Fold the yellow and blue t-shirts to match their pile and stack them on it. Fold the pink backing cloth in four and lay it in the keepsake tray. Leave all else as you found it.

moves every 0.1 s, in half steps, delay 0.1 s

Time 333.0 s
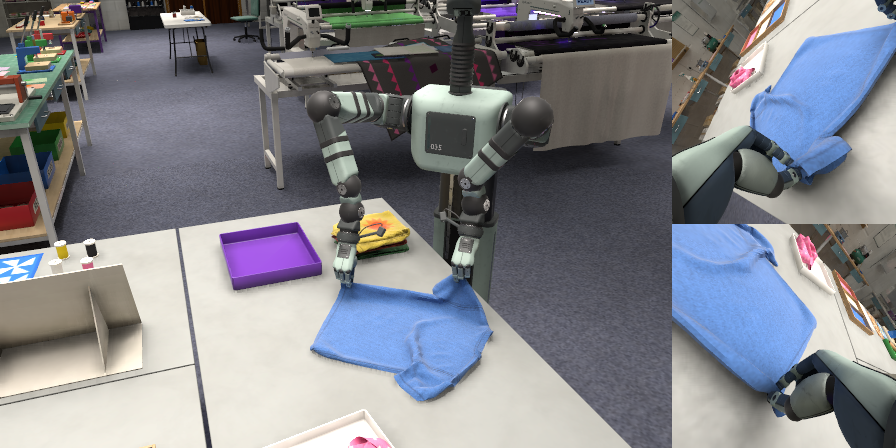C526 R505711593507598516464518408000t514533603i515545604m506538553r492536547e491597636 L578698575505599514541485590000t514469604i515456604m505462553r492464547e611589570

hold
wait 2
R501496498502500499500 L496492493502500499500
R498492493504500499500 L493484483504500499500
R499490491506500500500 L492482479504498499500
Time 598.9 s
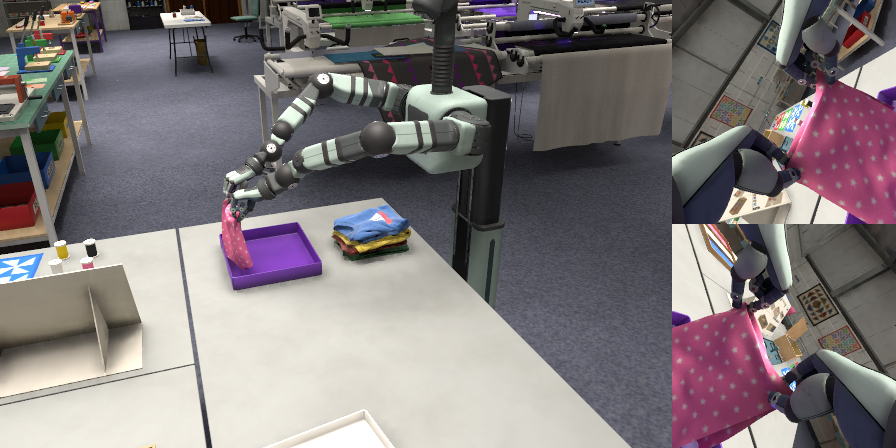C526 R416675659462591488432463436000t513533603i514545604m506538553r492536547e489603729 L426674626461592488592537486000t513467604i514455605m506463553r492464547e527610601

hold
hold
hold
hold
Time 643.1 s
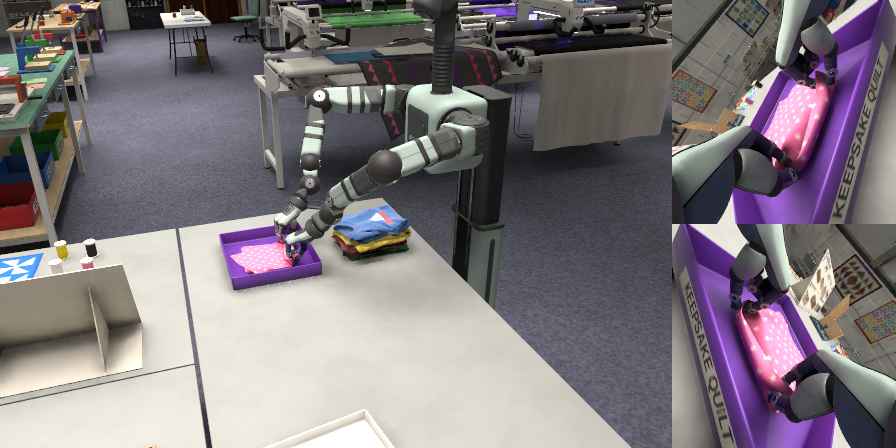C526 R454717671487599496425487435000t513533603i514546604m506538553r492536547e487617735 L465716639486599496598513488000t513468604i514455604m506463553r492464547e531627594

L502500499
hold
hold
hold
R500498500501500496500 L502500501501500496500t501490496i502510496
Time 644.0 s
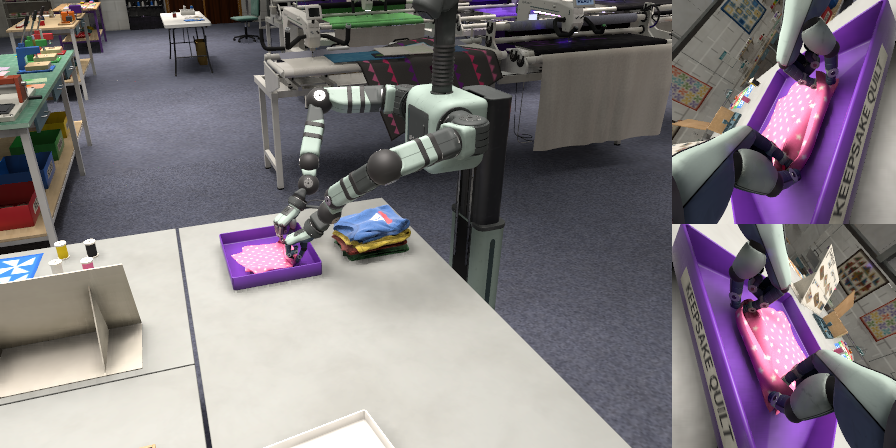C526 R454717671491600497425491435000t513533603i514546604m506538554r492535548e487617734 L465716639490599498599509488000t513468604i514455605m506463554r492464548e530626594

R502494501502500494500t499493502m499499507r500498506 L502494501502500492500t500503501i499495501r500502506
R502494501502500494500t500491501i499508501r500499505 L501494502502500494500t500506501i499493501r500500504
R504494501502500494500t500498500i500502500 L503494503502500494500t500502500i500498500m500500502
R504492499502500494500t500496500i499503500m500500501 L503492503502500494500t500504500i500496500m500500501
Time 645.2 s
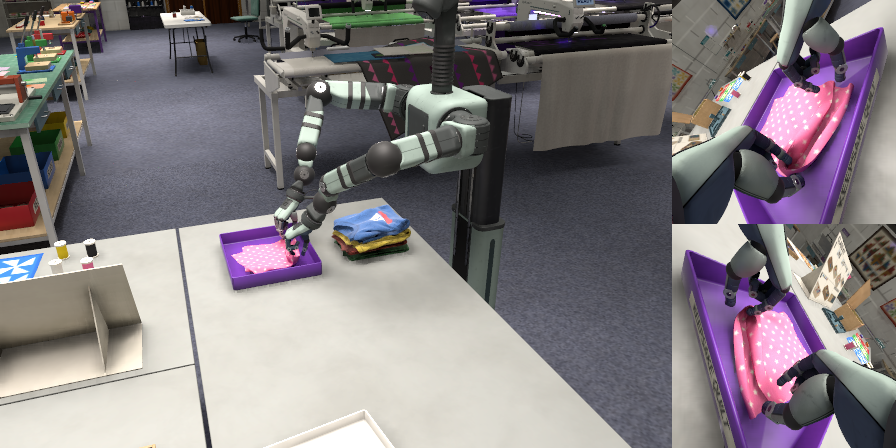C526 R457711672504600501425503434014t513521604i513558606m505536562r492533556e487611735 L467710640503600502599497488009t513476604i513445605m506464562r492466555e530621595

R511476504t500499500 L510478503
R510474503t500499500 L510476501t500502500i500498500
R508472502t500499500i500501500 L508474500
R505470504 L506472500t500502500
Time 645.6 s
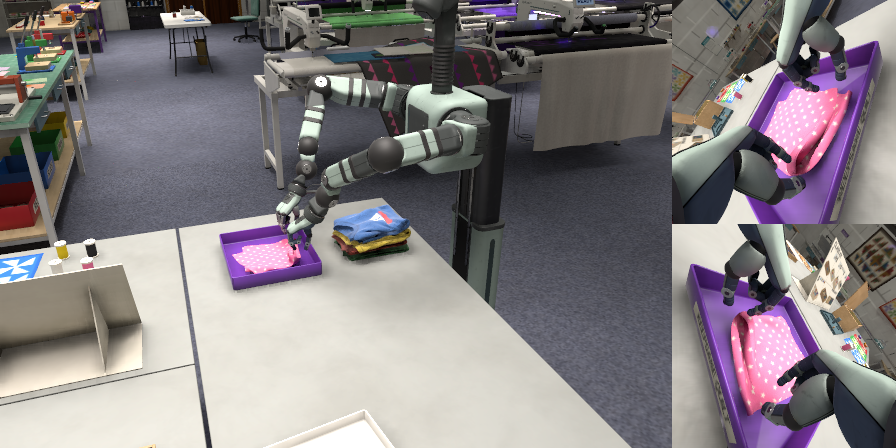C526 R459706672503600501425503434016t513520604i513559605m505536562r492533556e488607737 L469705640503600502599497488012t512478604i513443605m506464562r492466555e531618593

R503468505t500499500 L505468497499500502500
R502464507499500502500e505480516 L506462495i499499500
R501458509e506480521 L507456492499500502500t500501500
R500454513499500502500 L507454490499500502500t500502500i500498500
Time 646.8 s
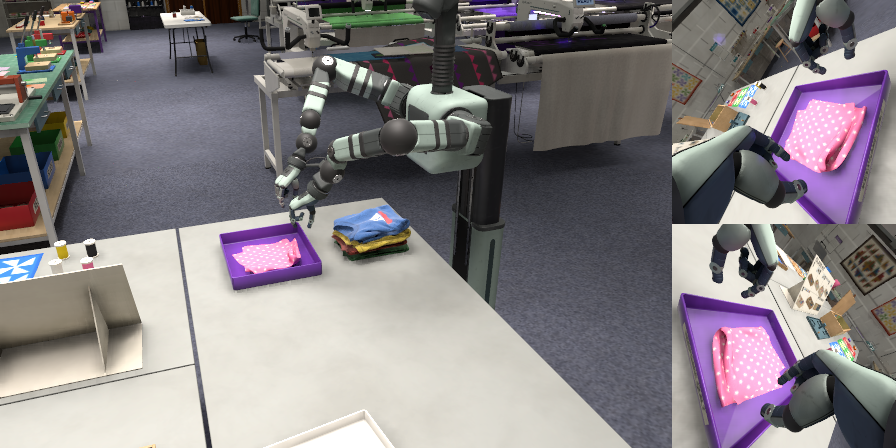C526 R458686677501600500425501434018t512518604i513561606m505536562r492533556e492593746 L472685636500600501599500488018t512482604i513439606m506464562r492466555e538605587

R502498501499500502500t513504501i500509500m500500502r500500501
Rt534522494i500529496m499510527r500499513
Rt543539481i505544488m498546543r497521539
Rt530551467i508546479m499583524r494564539
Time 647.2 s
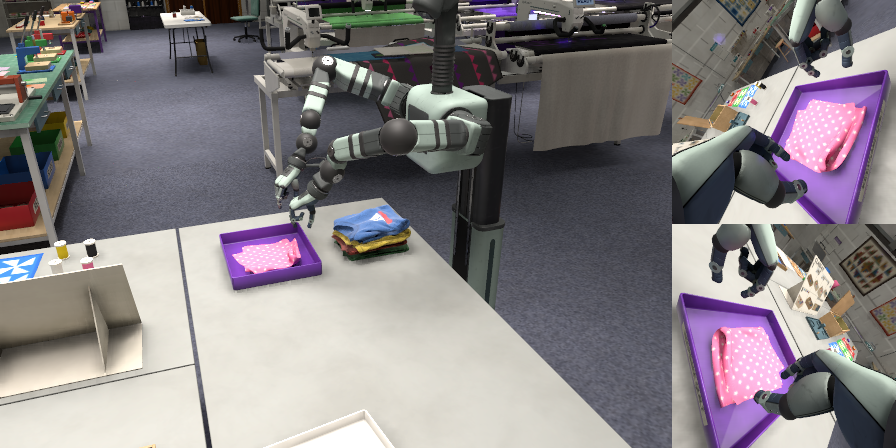C526 R458686677500600500425500434018t536529603i513579604m504539580r492532564e492593746 L472685636500600501599500488018t512482604i513439606m506464562r492466555e538605587

Rt502552462i507529483m500581495r494582515
Rt489535473i505513489r496568486
Rt490515489i503506494m500511493r500526488
Rt495501501i499495505m500495504r500506495
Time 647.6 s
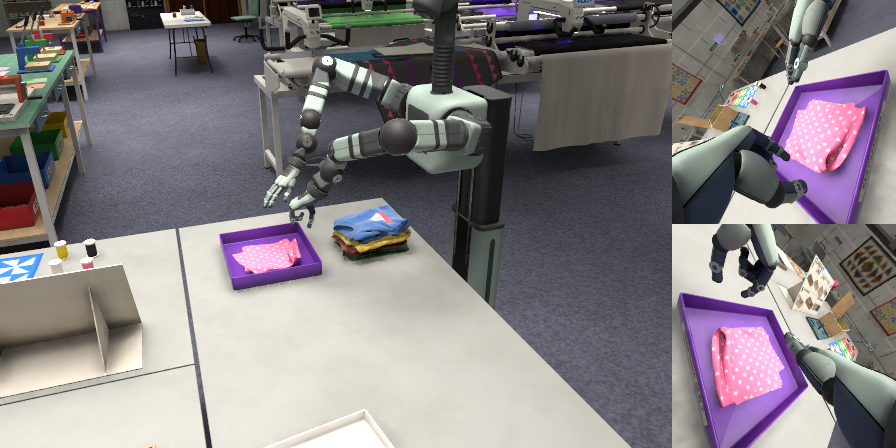C526 R458686677500600500425500434023t551585563i521617585m504625589r485615588e492593746 L472685636500600501599500488018t512482604i513439606m506464562r492466555e538605587

Rt498489509i493470520m499463517r501483510
Rt491477511i492441523m500427501r503441509
Rt482467507i496433513m502424470r505422481
Rt473462498i499455502m502452461r505440459
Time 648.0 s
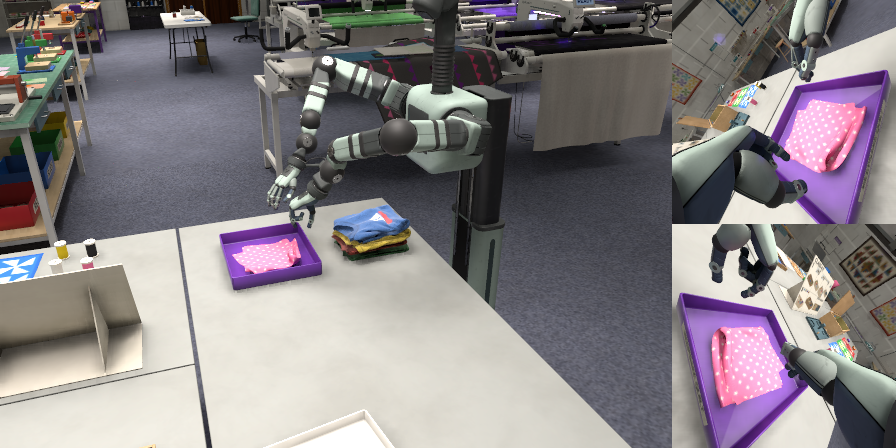C526 R458686677500600500425500434000t543571573i514577607m503567602r487576600e492593746 L472685636500600501599500488018t512482604i513439606m506464562r492466555e538605587

Rt480473495r503475464
Rt487486495r501496484
Rt495495498i500497499m500499495r500499494
R497498497t498498498m500500496r500500495 L500500500500502500500t500499500i500501500
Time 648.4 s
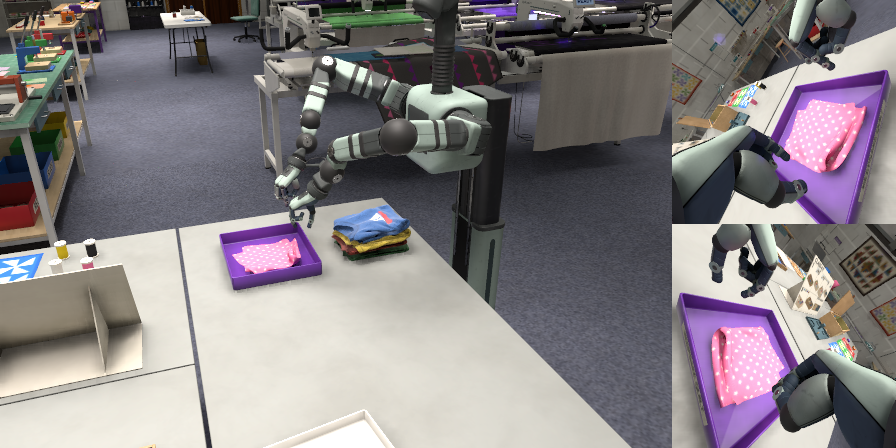C526 R458686677500600500425500434000t520540569i514545606m505537566r492533560e492593746 L472685636500600501599500488018t512482604i513439606m506464562r492466555e538605587

R469500486496502507500t498497499i501496499m500500497 L491508501501510498500
R439502475490502512500 L480518504501520496500
R427510471490504514500 L475524505503524497500t500499500i500501500
R430514470489504515500 L478526504503524497500t500498500i500502500
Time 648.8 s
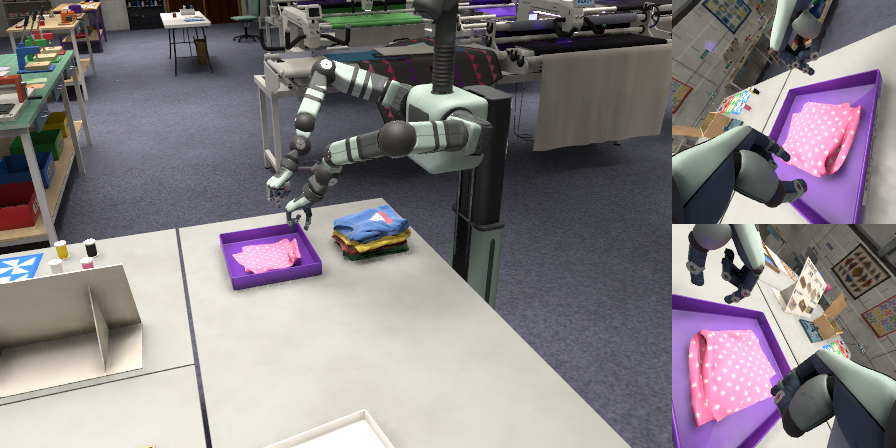C526 R449686673495600495424493436000t518537568i515541605m505537563r492534555e491595744 L469688636502600501598498478016t512481604i513440606m506464562r492466555e537606588

R436518470487504515500 L480524504503524497500t501496499i501505499
R442520470487506515500 L484522505503524497500t500499500i500502500
R446526473489506515500 L484520505502522499500t500498500i500502500
R449530476489504515500e490560472 L486524504503522497500t500495499i500506499m500500499r500500499
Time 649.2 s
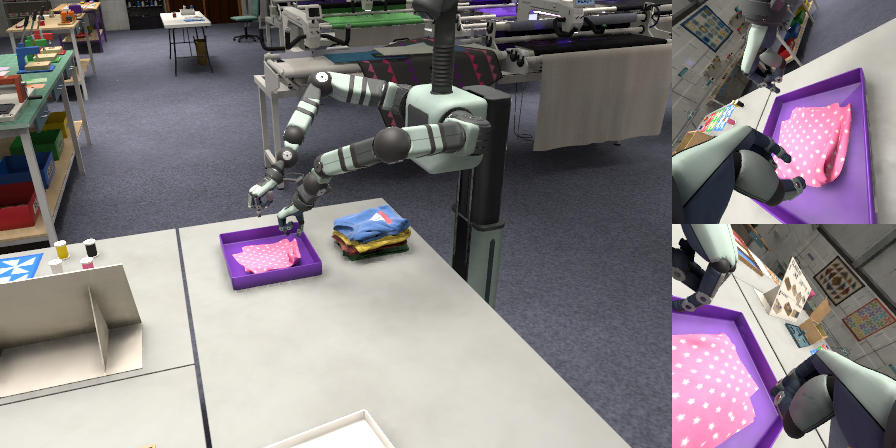C526 R434691666484598487423479440000t518537568i515540605m505537563r492533555e488604738 L464693637505600503592496461013t513479604i513443605m506464562r492466555e535610589

R453532477489504515500e492566477 L487524502501524496500t500499500i500501500m499500500r500501500
R458532481487504515500e496562474 L488524505501524496500t500497499i500504499r499500500
R463534484487504515500e500560473 L491524508503522497500t500502501i500498501m500500501r500500501e487514515
R469536486489504515500 L496526507503520497500t500501501e483528520
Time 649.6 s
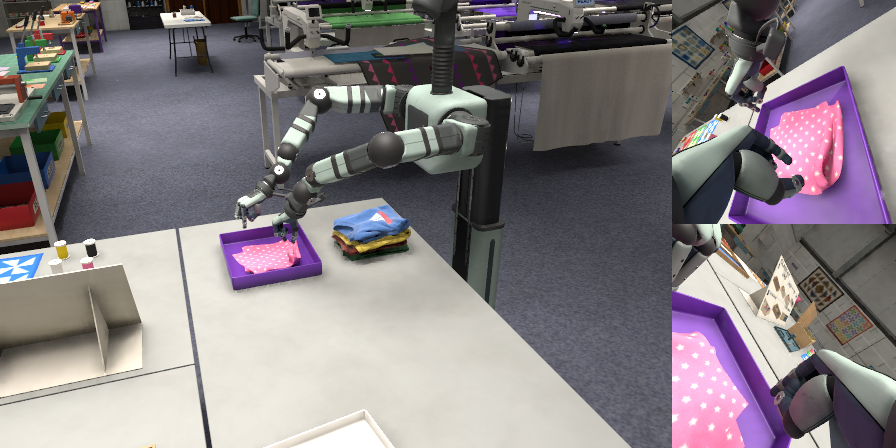C526 R423698661473594480424466444000t518537568i515540605m505537563r492533555e487616733 L460699638508600503584495445008t513476604i513447605m505464562r491466555e531614593

R471540485493504510500 L494524505501514498500
R473546485 L496526505
R479554487 L497526503
R485556489 L499522504
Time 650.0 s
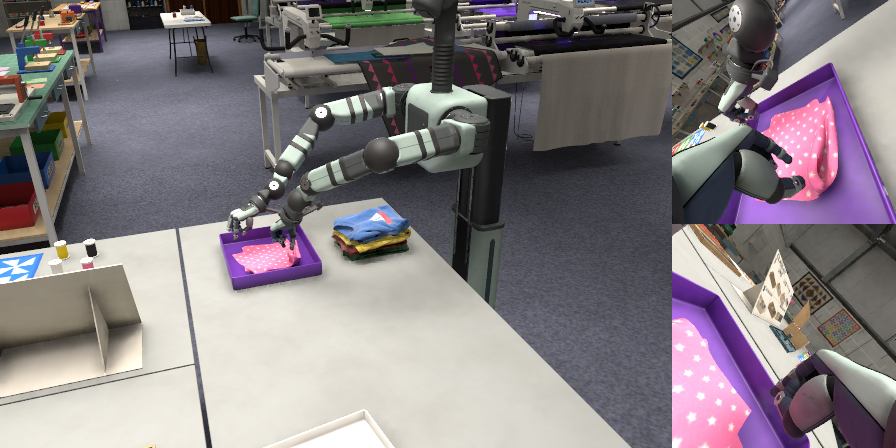C526 R416708658468592476425460447000t518537568i515540605m505537563r492533555e488629725 L459705639510599503579494438010t513477605i513445606m505464562r492466556e529619597

R494534494 L501514504
hold
R503498503
hold
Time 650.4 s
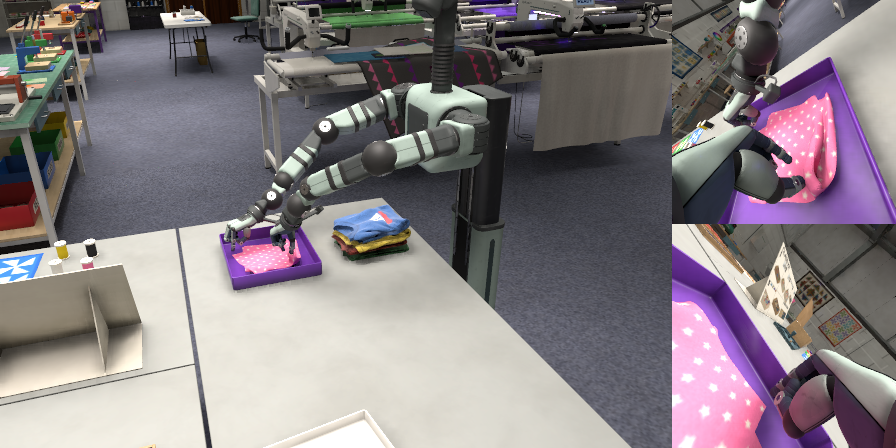C526 R414715656468592476425460447000t518537568i515540605m505537563r492533555e491639720 L459708639510599503579494438010t513477605i513445606m505464562r492466556e528622598

R504498501
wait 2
R504496501
R506494502
hold
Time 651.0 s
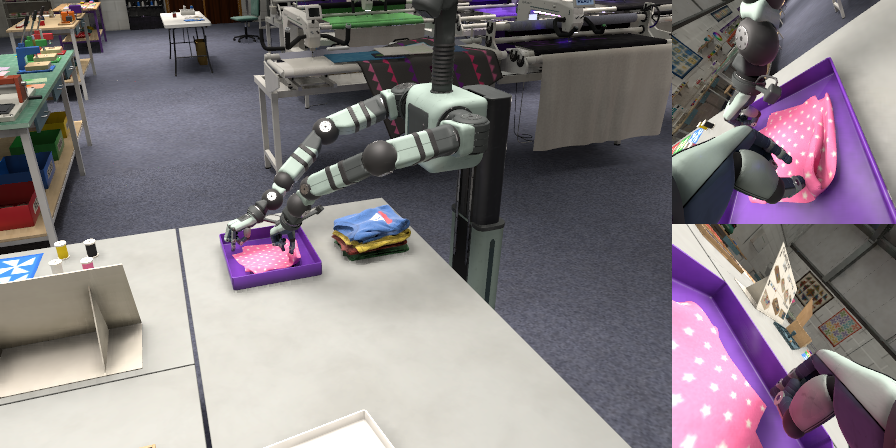C526 R414715656467592476425460447000t518537568i515540605m505537563r492533555e491639720 L459707639510599503579494439010t513477605i513445606m505464562r492466556e528622598

hold
hold
R505504504 L502510501
R505510504 L502522501
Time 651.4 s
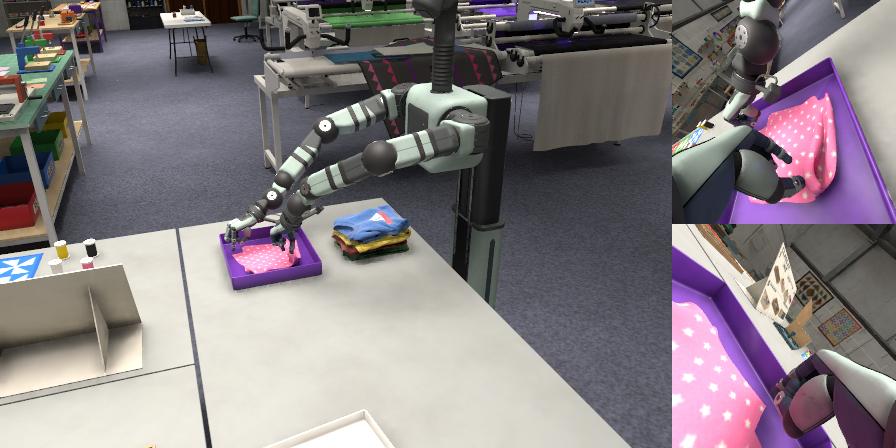C526 R414714656467592476425460447000t518537568i515540605m505537563r492533555e491639720 L458708639510599503579494439010t513477605i513445606m505464562r492466556e528622598

R505512504 L506526502
R505510504 L506520502
R505508504 L508516502
R504506501 L511514504
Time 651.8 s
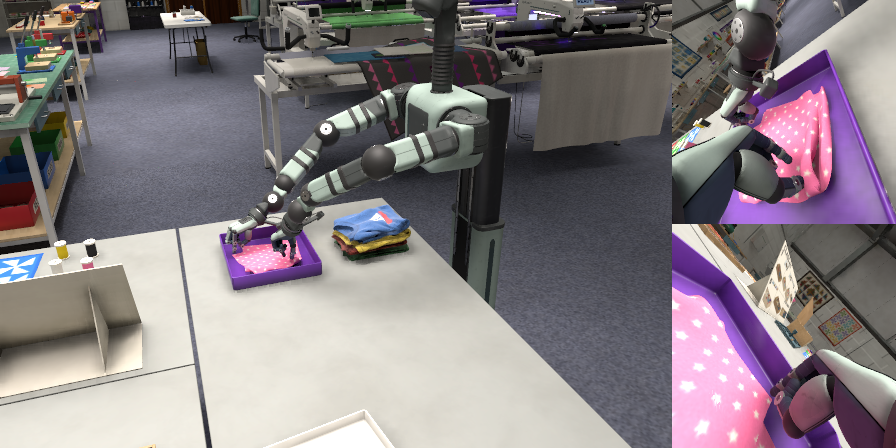C526 R415718657468592476425460447000t518537568i515540605m505537563r492533555e492641719 L459713640510599503579494439010t513477605i513445606m505464562r492466556e527625599

R502504501 L515510505
R504504501 L517506505
R503502503 L517504505
R503500503 L515502505
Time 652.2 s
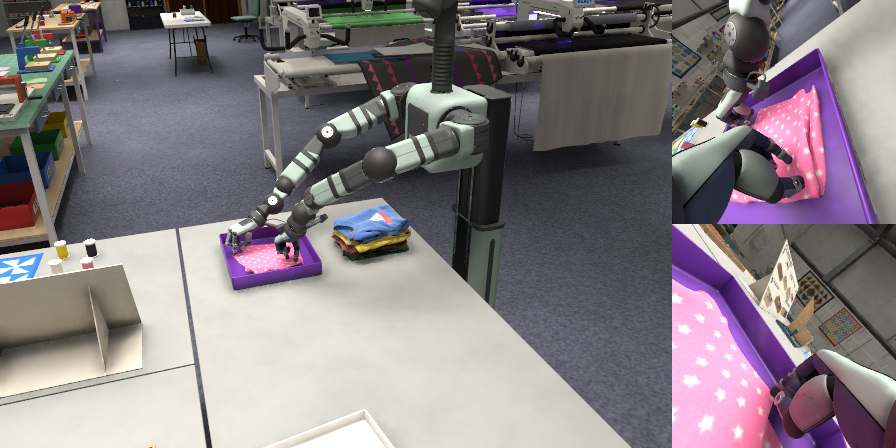C526 R415719657467592476425460447000t518537568i515540605m505537563r492533555e493643718 L462715641510599503579494439010t513477605i513445606m505464562r492466556e528626598

R504500501 L515500505
R504500501 L513500504
Ri499500500 L510498503
hold
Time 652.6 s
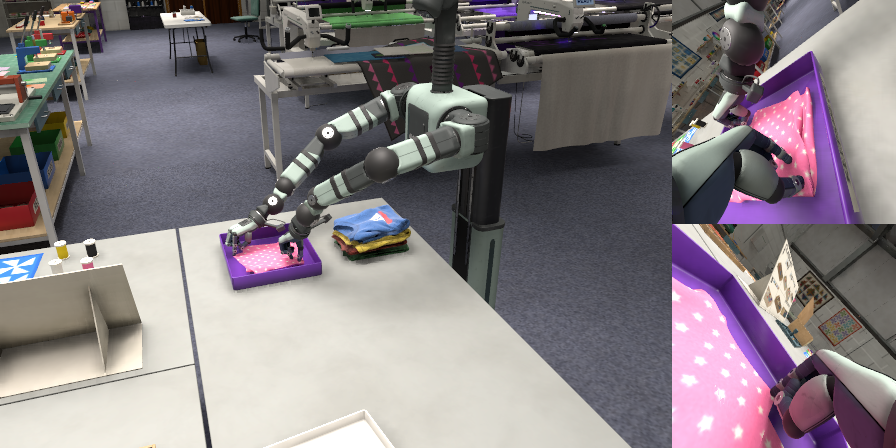C526 R415719657467591476425460447000t518537568i515540605m505537563r492533555e493644718 L465716641510599503579494439010t513477605i513445606m505464562r492466556e529626597

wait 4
L501498502
hold
hold
hold
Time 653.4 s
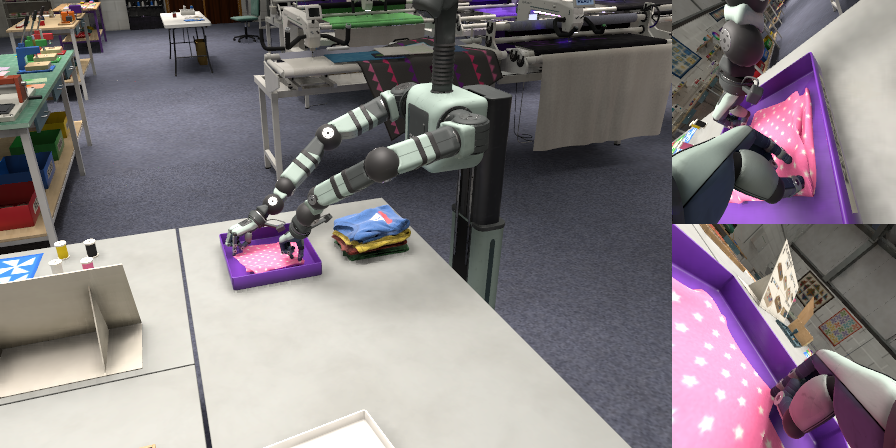C526 R415719657467591476425460447000t518537568i514540605m505537563r492533555e493644718 L465715642510599503579494439010t513477605i513445606m505464562r492466556e529626597

hold
R504500507
R504500514
R505500516
R507500517
R507500517
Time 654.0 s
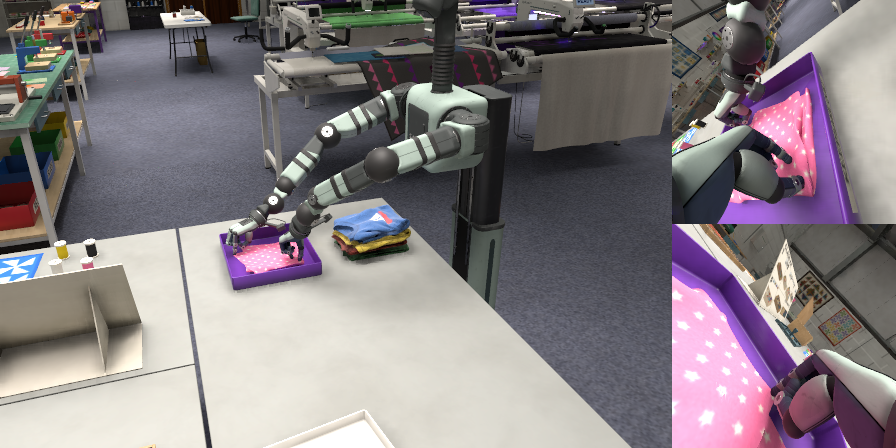C526 R415719659467591476425460448000t518537568i514541605m505537563r492533555e492643720 L465715641510599503579494439010t513477605i513445606m505464562r492466556e529625597

R505500516
R505500516
R505500516i500499499
R505500516i500498499
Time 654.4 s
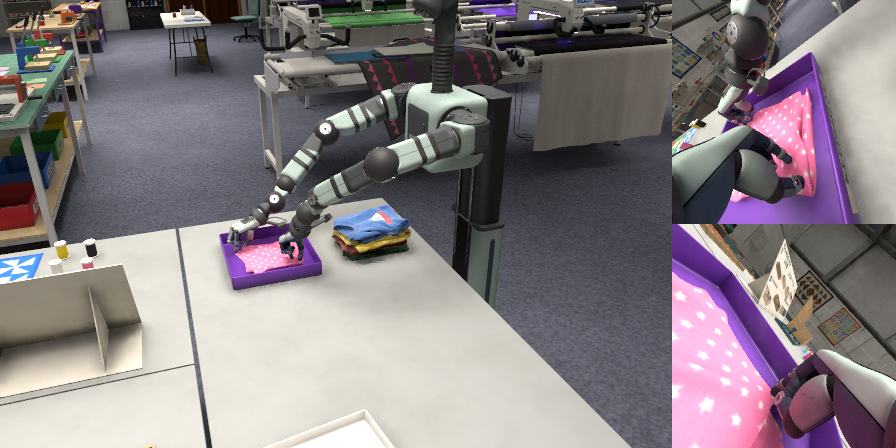C526 R416719661467591476425460448000t518537568i514541605m505537563r492533555e491641723 L465715642510599503579494439010t513477605i513445606m505464562r492466556e529625597

R504500516
R504500516i500497499
R506500514
R506502514
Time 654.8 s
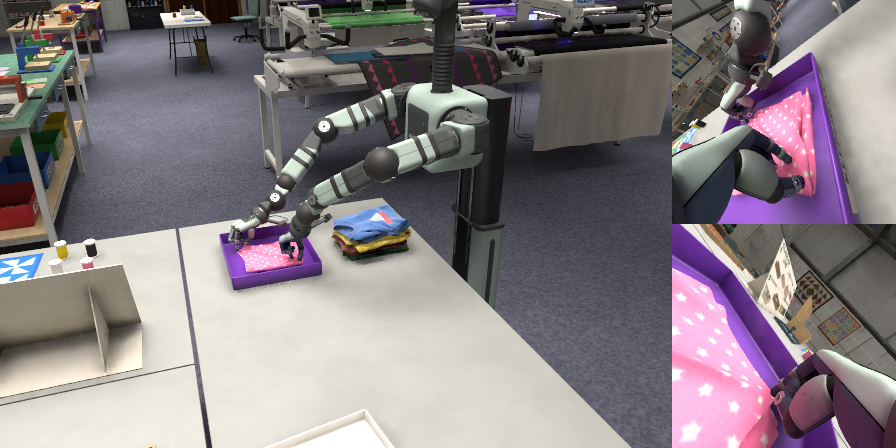C526 R416719664467591476425460448000t518537568i515540604m505537563r492533555e490640725 L465715642510599503579494439010t513477605i513445606m505464562r492466556e529625597

R506502514
Ri500499500
hold
Ri499500500 L502500501
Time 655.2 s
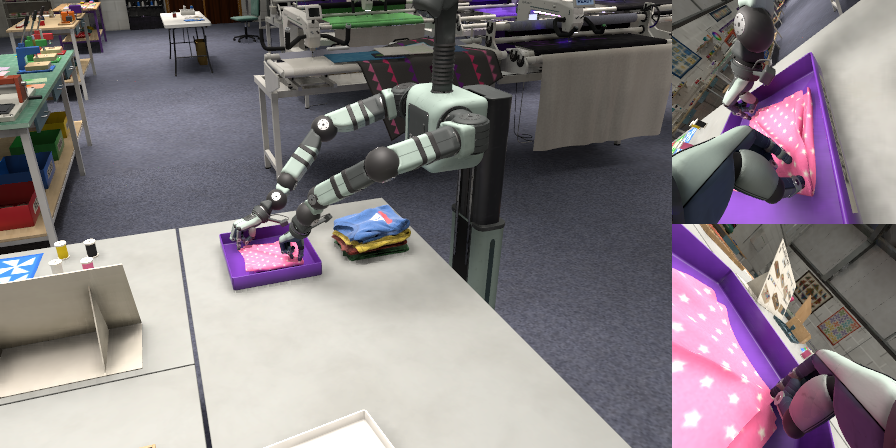C526 R417719666467591476425459448000t518537568i515539604m505537563r492533555e490639727 L465715642510599503579494439010t513477605i513445606m505464562r492466556e529625597

Ri500501500
hold
hold
hold
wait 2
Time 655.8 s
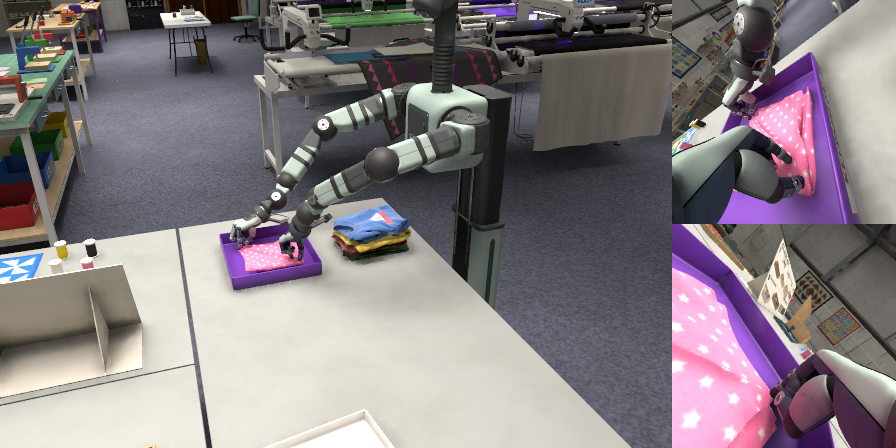C526 R417719666467591476425460448000t518537568i515539604m505537563r492533555e490639727 L465716642510599503579494439010t513477605i513445606m505464562r492466556e529626597

hold
hold
Ri499502501
hold
hold
Ri499503501
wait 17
Ri500501500
hold
Ri499500500
